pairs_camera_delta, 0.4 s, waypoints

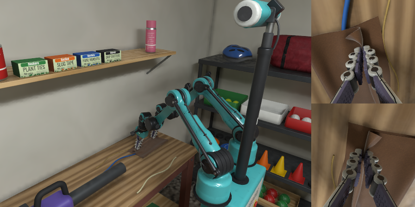R -17 247 1781, -24 84 49, 78 47 -42, 6. L -127 303 1626, -24 84 49, -77 -48 43, 2. Camera 1800, 3 -93 -37

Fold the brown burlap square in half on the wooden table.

R: position x=+0 y=+0 z=+1 grip=+39 | L: position x=+0 y=+0 z=+0 grip=+39
